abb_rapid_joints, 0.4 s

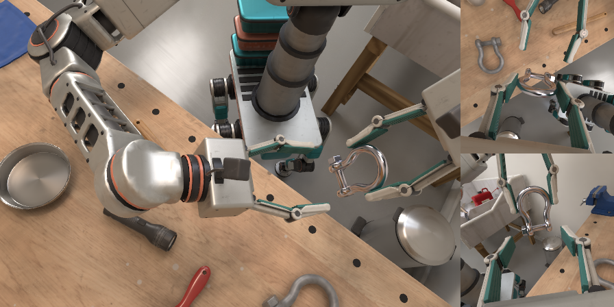R joints 53 55 -40 97 -69 82 96, 535 -190 261, -1 96 -27, 100 0 -2, 88. L joints 109 3 -84 70 -99 100 -47, 540 -111 302, 0 -34 -94, -100 -6 2, 72. Torso joints 315. Camera 673 -385 715, -38 15 -91, 14 98 11
T_ROB_R: MoveAbsJ [52.6,55.1,-40.0,97.5,-68.7,81.6,95.7], vmax, fine, tool0;
T_ROB_R: g_MoveTo 87.5;
T_ROB_L: MoveAbsJ [108.7,2.8,-84.2,69.7,-98.9,100.4,-47.4], vmax, fine, tool0;
T_ROB_L: g_MoveTo 72.3;
Set_torso [315.1];

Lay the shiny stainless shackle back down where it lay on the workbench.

T_ROB_R: MoveAbsJ [52.4,53.9,-40.6,98.5,-69.3,79.5,97.0], vmax, fine, tool0;
T_ROB_L: MoveAbsJ [108.8,3.0,-84.3,70.0,-98.7,100.1,-50.8], vmax, fine, tool0;
T_ROB_L: g_MoveTo 62.4;
